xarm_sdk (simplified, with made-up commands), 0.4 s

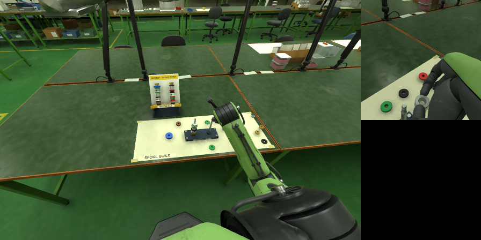R 502 -349 171, 42 12 -90, 27 -96 0, 8, tips 18 30 107, 19 62 108, 7 44 63, -10 42 56. Base. Head -18 48. Camera 125 -25 663, 64 -21 -74, -31 -95 0
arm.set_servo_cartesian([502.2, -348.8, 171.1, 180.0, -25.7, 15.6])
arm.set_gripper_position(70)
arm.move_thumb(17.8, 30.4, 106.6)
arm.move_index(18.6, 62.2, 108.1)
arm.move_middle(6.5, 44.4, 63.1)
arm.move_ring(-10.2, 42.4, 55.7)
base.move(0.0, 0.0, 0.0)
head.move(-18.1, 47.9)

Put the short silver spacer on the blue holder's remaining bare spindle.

arm.set_servo_cartesian([515.6, -343.1, 167.4, 180.2, -25.9, 18.1])
arm.set_gripper_position(0)
arm.move_thumb(18.6, 37.8, 102.7)
arm.move_index(20.0, 52.3, 103.3)
arm.move_middle(6.5, 44.4, 63.0)
arm.move_ring(-10.2, 42.1, 56.3)
head.move(-18.0, 47.8)
